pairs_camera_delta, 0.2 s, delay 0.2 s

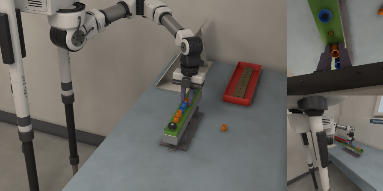R 164 23 1409, -3 88 46, 93 19 -31, 17. Base. Camera 797, 3 -88 -47

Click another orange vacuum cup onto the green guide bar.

position x=+1 y=+1 z=+0 rotation rx=+0.1 ry=-0.2 rz=+0.3 grip=-17 | base forward=+0 left=+0 turn_left=+0.0
